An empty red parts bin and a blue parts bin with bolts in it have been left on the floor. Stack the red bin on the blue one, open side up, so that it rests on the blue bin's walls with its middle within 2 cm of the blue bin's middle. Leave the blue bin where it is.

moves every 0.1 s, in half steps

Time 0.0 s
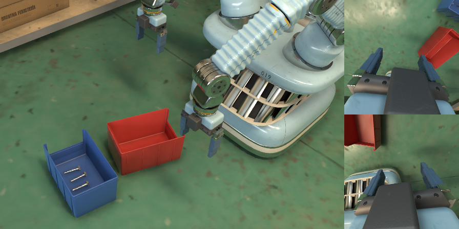C545 R500718551500600500430500571094e528588577 L537718438500600500430500571094e594612470

R500498500500500500460 L500496500
R501504491499502502460
R499514478498502503460
R499530457494506510466 L502498501
R496546434488512516500
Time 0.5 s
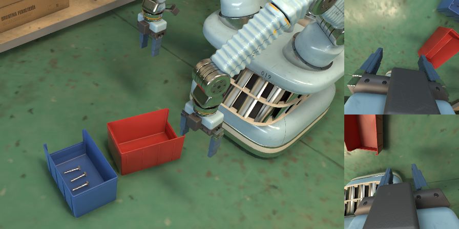C545 R500722545496600497432499573044e527590572 L537718438500600500430500571094e594612470

R496556420485516521500
R493560416481520523500
R494562419480522525500
R494562423479522527500
R493566428480520528500
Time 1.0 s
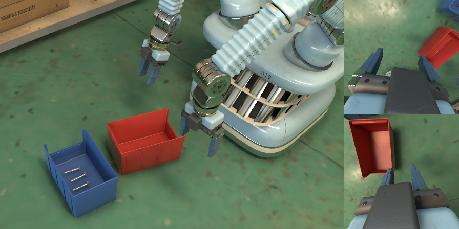C545 R498739525474595485446499584044e530603545 L537718438500600500430500571094e594612470

R493572432480520528500
R495572440481518523500
R496570453483514520500
R497560470489510514500
R498544485494508510500
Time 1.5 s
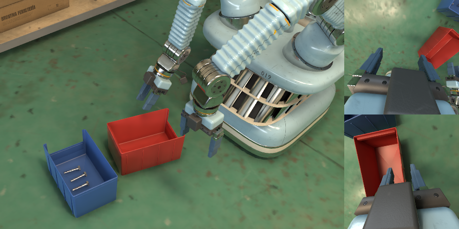C545 R497756513457588478457502590044e537625522 L537718438500600500430500571094e594612470

R500524493
R501508498
R500500500
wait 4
R500496500
R500494500
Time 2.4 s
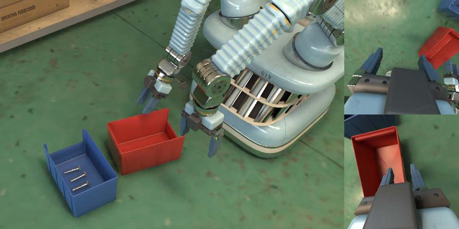C545 R497758513455587478458502591044e538629520 L537718438500600500430500571094e594612470

hold
hold
hold
R500518500
R501542498
R501568498
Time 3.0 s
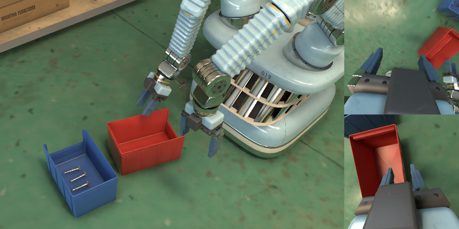C545 R497762513455587478458502591044e538633519 L537718438500600500430500571094e594612470

R501576498500502500477
R501566498
R500546500497500501500
R502520501
R502506501
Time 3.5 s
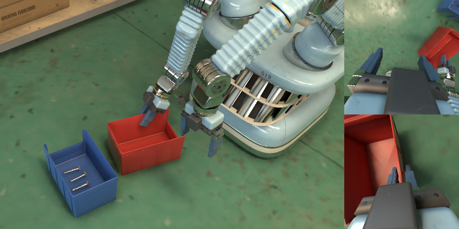C545 R497777513455586477459502591021e535647516 L537718438500600500430500571094e594612470

hold
R500496500500500500478
hold
hold
hold
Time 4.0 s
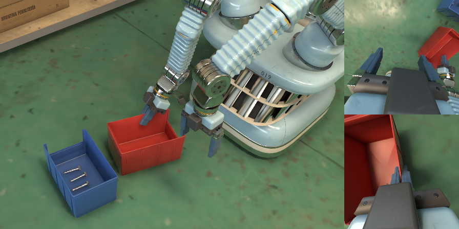C545 R497777512455586477459502591007e535647516 L537718438500600500430500571094e594612470

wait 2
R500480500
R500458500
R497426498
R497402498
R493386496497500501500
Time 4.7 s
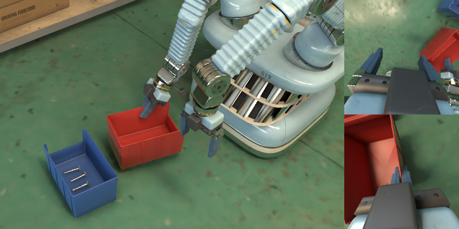C545 R497764512455587478459502591007e537635518 L537718438500600500430500571094e594612470

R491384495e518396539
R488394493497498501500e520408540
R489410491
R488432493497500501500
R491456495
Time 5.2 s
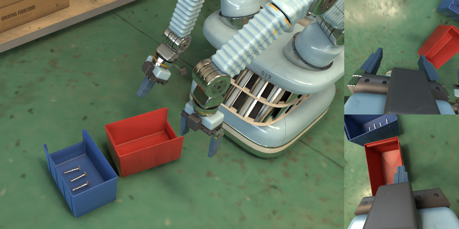C545 R494741511456586476458503591000e541613528 L537718438500600500430500571094e594612470

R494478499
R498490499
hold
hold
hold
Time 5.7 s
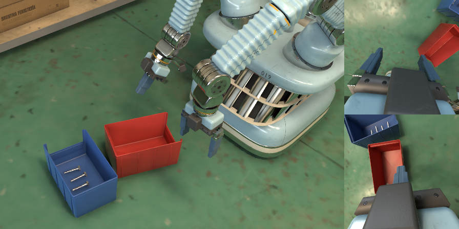C545 R493738510456586476458503591000e542611529 L537718438500600500430500571094e594612470

R503510499500500500540
R505526496500502500540
R507548493500506500540
R508562491500508500532
R508566495502508501500
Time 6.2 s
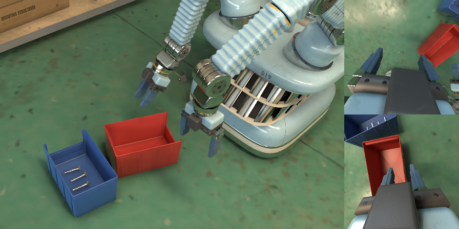C545 R495749509455587479462503592045e542619524 L537718438500600500430500571094e594612470

R507560497502506501500
R504544498500504500500
R501528498
R502512501500502500500
R503504499
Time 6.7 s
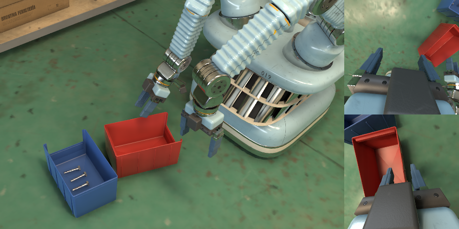C545 R495758509454587481465502594045e542629518 L537718438500600500430500571094e594612470

hold
hold
hold
R500518500
R500542500
R500568500
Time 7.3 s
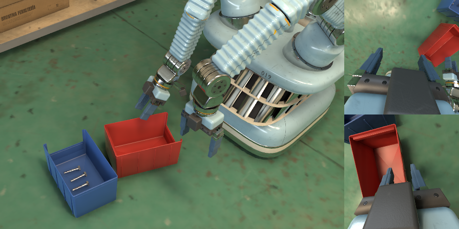C545 R496762508454587481465502594045e541633517 L537718438500600500430500571094e594612470

R498576499500500500477
R500566500
R502544501
R502520501
hold
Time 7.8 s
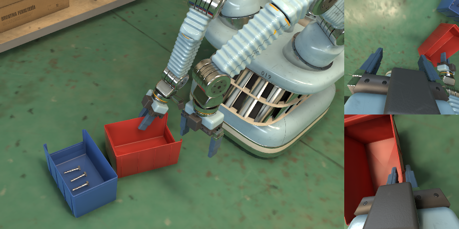C545 R495777508454587481465502594022e539647514 L537718438500600500430500571094e594612470

hold
R500496500500500500478
hold
hold
hold
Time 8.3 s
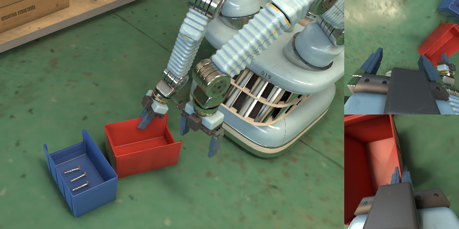C545 R496777508454587481465502594007e539647514 L537718438500600500430500571094e594612470

hold
hold
R500480500500500500500
R500458500
R498426499
R500402500497500501500
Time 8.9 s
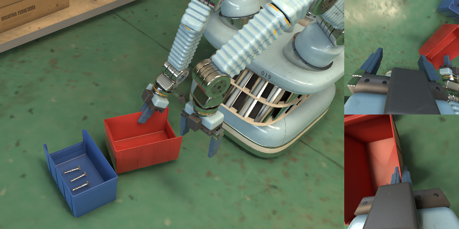C545 R495767509454587481464501593007e539640515 L537718438500600500430500571094e594612470

R501388498e517400529
R498386499e524400534
R497394501497500501500e525410536
R499408502
R500432500
